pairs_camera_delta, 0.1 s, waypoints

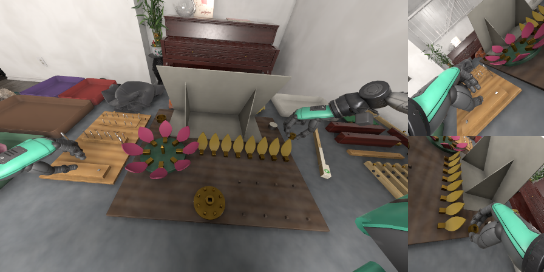R 343 -5 521, -6 70 71, -83 -43 36, 16, tips 15 31 124, 24 62 125, 6 63 125, -10 42 56, -21 41 51. L -366 73 388, 9 37 93, -35 88 -32, 15, tips 15 -31 125, 21 -62 126, 4 -62 126, -12 -62 122, -28 -65 109. Base. Camera 428, 6 -71 -71

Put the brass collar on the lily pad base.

R: position x=-9 y=+0 z=-29 grip=-15 thumb thumb_x=+1 thumb_y=+15 thumb_z=-5 index index_x=-1 index_y=-8 index_z=-3 middle middle_x=+0 middle_y=-7 middle_z=-3 ring ring_x=+0 ring_y=+0 ring_z=+0 little little_x=+1 little_y=+0 little_z=+0 | L: position x=+0 y=+0 z=-1 rotation rx=-0.3 ry=-0.4 rz=-0.4 grip=-1 thumb thumb_x=+0 thumb_y=-1 thumb_z=-1 index index_x=+0 index_y=+0 index_z=+0 middle middle_x=+0 middle_y=+0 middle_z=+0 | base forward=+0 left=+0 turn_left=+0.0
